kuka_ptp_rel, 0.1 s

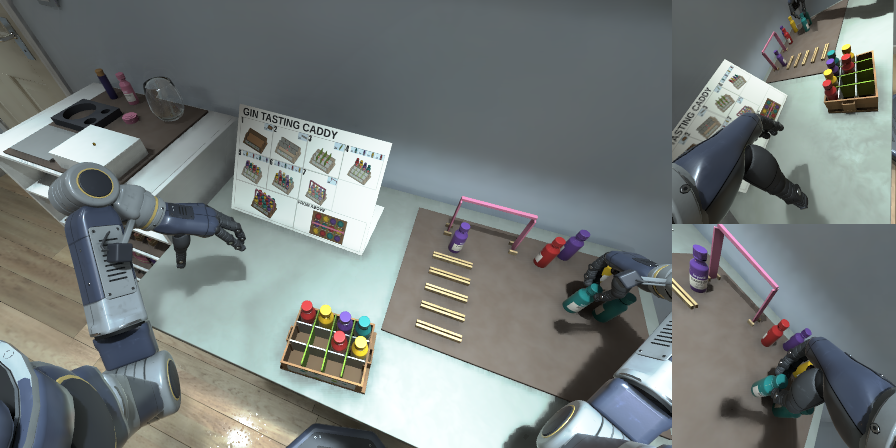R joints 48 32 -2 75 27 -79 -43, 489 -500 107, 0 0 -100, 100 -2 0, 19, tips 15 27 125, 24 60 126, 7 62 125, -10 40 66, -22 40 59. L joints 43 29 -13 97 50 -115 -65, 428 299 183, 0 0 -100, -50 87 0, 96, tips 15 12 123, 21 -106 124, 4 -106 125, -13 -107 122, -28 -104 102. Torso joints 634. Base. Camera 109 9 710, 63 8 -78, 12 -99 0

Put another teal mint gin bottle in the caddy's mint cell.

R: PTP_REL {A1 0.02, A2 0.29, A3 0.02, A4 0.27, A5 -0.03, A6 -0.52, A7 0.22}
R: GRIP(2.4)
R: SET_thumb({thumb_x 0.9, thumb_y 2.7, thumb_z -1.0})
R: SET_middle({middle_x 0.0, middle_y -0.1, middle_z -1.1})
R: SET_ring({ring_x 0.0, ring_y 0.0, ring_z -2.6})
R: SET_little({little_x 0.9, little_y 0.0, little_z -2.1})
